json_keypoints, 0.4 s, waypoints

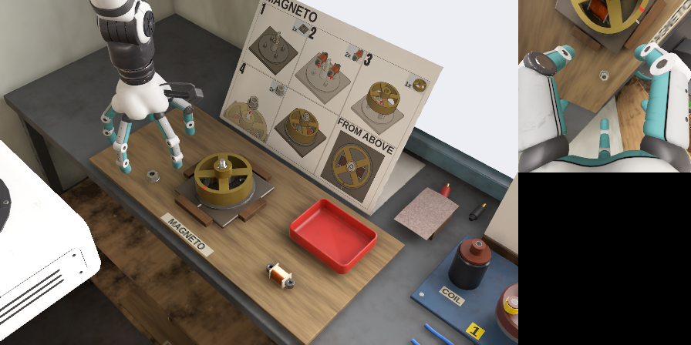R 447 234 115, 0 -1 -100, -94 34 0, 136, tips 0 -76 146, 73 -24 147, 45 61 146, -45 62 147, -72 -24 147. Camera 40 -462 817, 49 50 -71, 70 -71 -1
{"arm": {"points": [446.8, 235.0, 234.7, 520.5, 207.8, 115.0, 373.8, 260.8, 114.3], "thumb": [0.0, -75.8, 146.2], "index": [73.0, -23.6, 146.6], "middle": [44.5, 61.3, 146.4], "ring": [-44.8, 61.7, 146.8], "little": [-72.4, -23.5, 146.9]}}

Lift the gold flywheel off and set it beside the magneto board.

{"arm": {"points": [513.2, 126.5, 244.3, 565.4, 67.8, 124.4, 459.7, 183.7, 124.2], "thumb": [0.0, -76.0, 146.2], "index": [73.8, -23.7, 146.8], "middle": [44.8, 61.6, 146.4], "ring": [-45.0, 61.2, 146.2], "little": [-72.3, -23.2, 146.3]}}
